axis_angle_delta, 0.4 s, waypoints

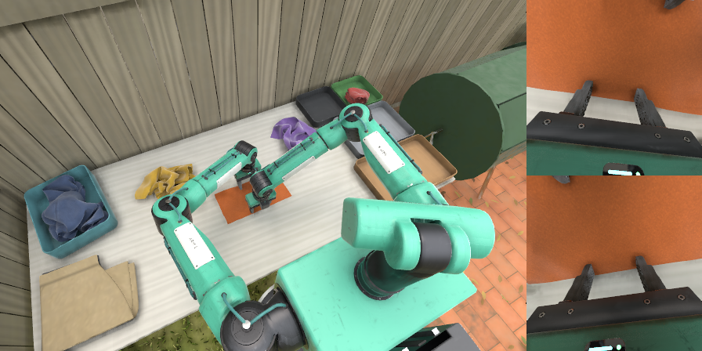R 500 20 14, 6 0 -100, 0 -100 0, 64. L 623 16 14, -7 0 -100, 0 100 0, 64. Base. Camera 47 252 1067, 47 -25 -85, -44 -90 2

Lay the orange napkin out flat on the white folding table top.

right position: 0.0 -0.1 -0.3; rotation: -0.76 0.65 0.00 0.1; gripper: 5.4
left position: 0.0 0.1 -0.1; rotation: 0.51 0.29 0.81 0.1; gripper: 5.4
base: 0.0 0.0 0.0
